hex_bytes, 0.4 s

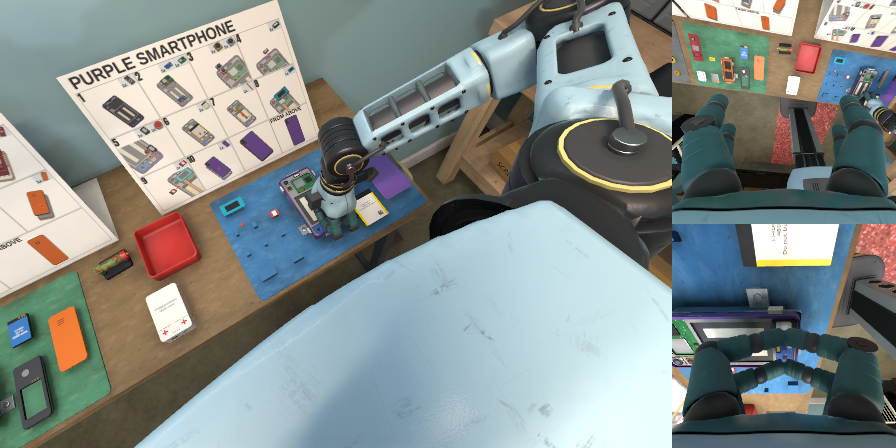R -13 596 295, -11 99 -6, 53 0 -85, 0, tips 19 -5 108, 19 6 108, -19 6 109, -19 -6 109. L -428 143 169, 0 100 0, 76 0 65, 112, tips 19 66 131, 19 -66 131, -19 -66 131, -19 66 131. Base. Head -40 64. Camera 1460, 0 90 44, 100 0 0

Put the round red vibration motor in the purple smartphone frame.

7C77D57F18007FF80EFFF800800800800800800800800800800800800800800800800800800000800800800800800800800800800800800800800800800800800
